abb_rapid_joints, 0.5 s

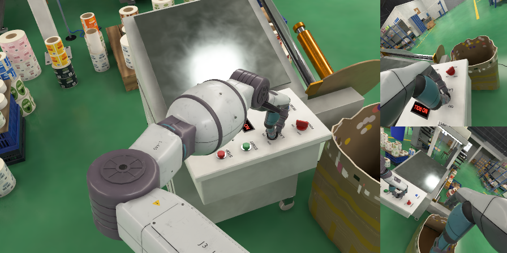R joints 109 59 -36 118 -110 105 -136, 678 -314 1106, 0 0 -100, 100 0 0, 119, tips 21 -14 152, 30 130 154, 6 130 155. L joints 127 31 -101 87 90 -42 2, 848 -24 796, 1 0 -100, -57 82 0, 4, tips 23 -45 153, 30 -71 155, 6 -67 154. Torso joints 288. Camera 108 396 1581, 73 -17 -66, -31 -94 -11
T_ROB_R: MoveAbsJ [108.8,58.7,-35.5,118.4,-110.3,105.5,-135.8], vmax, fine, tool0;
T_ROB_R: g_MoveTo 119.0;
T_ROB_R: Set_thumb [21.3,-13.5,151.9];
T_ROB_R: Set_index [30.0,129.6,153.6];
T_ROB_R: Set_middle [5.7,130.3,154.5];
T_ROB_L: MoveAbsJ [127.1,30.7,-101.2,87.4,89.9,-42.4,1.9], vmax, fine, tool0;
T_ROB_L: g_MoveTo 3.8;
T_ROB_L: Set_thumb [22.8,-44.6,153.1];
T_ROB_L: Set_index [29.6,-70.7,155.2];
T_ROB_L: Set_middle [5.7,-67.0,154.2];
Set_torso [287.8];

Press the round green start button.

T_ROB_R: MoveAbsJ [108.7,58.7,-35.5,118.4,-110.3,105.5,-135.8], vmax, fine, tool0;
T_ROB_L: MoveAbsJ [132.5,33.4,-103.7,91.3,86.6,-46.1,14.7], vmax, fine, tool0;
T_ROB_L: g_MoveTo 19.7;
T_ROB_L: Set_thumb [21.7,-35.9,152.9];
T_ROB_L: Set_index [29.5,-79.1,154.6];
T_ROB_L: Set_middle [5.5,-78.3,154.2];
